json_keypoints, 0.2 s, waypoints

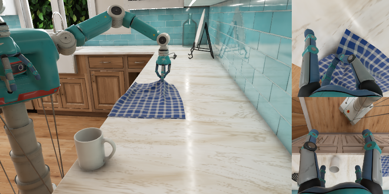R 418 1 233, 0 0 -100, 0 100 0, 126, tips 0 -73 123, 72 0 123, 0 72 123, -72 0 123. L 207 761 58, -1 0 -100, 71 71 -1, 1, tips 0 1 122, 82 0 120, 0 -14 121, -75 0 122. Camera 1141 -23 401, -77 53 -36, 58 81 -3
{"right": {"points": [418.5, 0.9, 352.9, 418.2, -72.2, 233.0, 418.2, 73.9, 232.9], "thumb": [0.0, -72.5, 123.2], "index": [72.4, 0.0, 123.3], "middle": [0.0, 72.4, 123.3], "ring": [-72.4, 0.0, 123.3]}, "left": {"points": [207.7, 760.7, 178.3, 214.1, 768.1, 58.2, 199.4, 753.4, 58.3], "thumb": [0.0, 0.6, 121.7], "index": [81.8, 0.0, 119.6], "middle": [0.0, -13.6, 121.5], "ring": [-75.4, 0.0, 121.7]}}

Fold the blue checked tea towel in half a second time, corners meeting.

{"right": {"points": [418.4, 0.8, 352.8, 418.3, -72.2, 232.8, 418.2, 73.9, 232.8]}, "left": {"points": [208.6, 758.7, 185.1, 214.8, 765.7, 65.0, 200.7, 751.5, 65.1], "thumb": [0.0, -20.0, 105.1], "index": [84.7, 0.0, 117.6], "middle": [0.0, 16.0, 100.1], "ring": [-75.0, 0.0, 121.8]}}
